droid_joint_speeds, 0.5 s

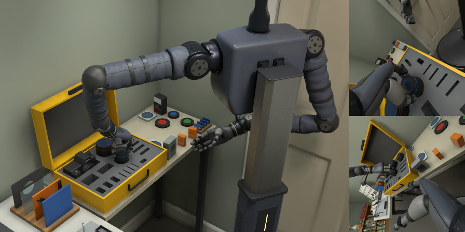R joints -19 20 -44 105 72 -38 27, 174 113 161, -51 86 -9, 78 42 -46, 96, tips 15 -12 123, 21 106 124, 4 106 125, -13 107 122, -28 104 102. L joints 4 89 -63 99 161 -22 -138, 293 427 116, 18 6 -98, -30 95 1, 51, tips 15 -12 124, 23 -78 125, 6 -78 125, -10 -43 56, -22 -42 51. Torso joints 879. Base. Camera -1264 837 1290, 79 -32 -53, -36 -93 3

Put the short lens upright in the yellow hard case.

[0.00, 0.00, 0.00, 0.00, 0.00, 0.00, 0.00, 0.00, 0.000, 0.000, 0.000, 0.000, 0.000, 0.000, 0.000, 0.000, 0.000, 0.000, 0.000, 0.000, 0.000, 0.000, 0.000, -0.01, -0.07, 0.00, -0.08, -0.02, -0.01, -0.01, 0.62, 0.000, 0.000, 0.000, 0.000, 0.000, 0.000, 0.000, 0.000, 0.000, 0.000, 0.000, 0.000, 0.000, 0.000, 0.000, 0.000, 0.000, 0.000, 0.000]
